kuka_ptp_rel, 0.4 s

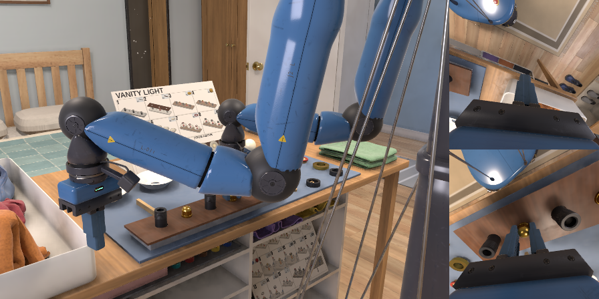R joints -28 3 95 0 -98 54, 410 -40 852, 0 0 -100, 44 90 0, 24. L joints 35 2 111 0 -112 -35, 370 420 930, 0 0 -100, 0 100 0, 0. Torso joints 758. Base. Camera -226 811 1319, 58 -75 -31, -79 -61 0

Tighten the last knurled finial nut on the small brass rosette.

R: PTP_REL {A1 0.03, A2 0.04, A3 -0.03, A4 0.06, A5 -0.08, A6 27.05}
R: GRIP(0.0)
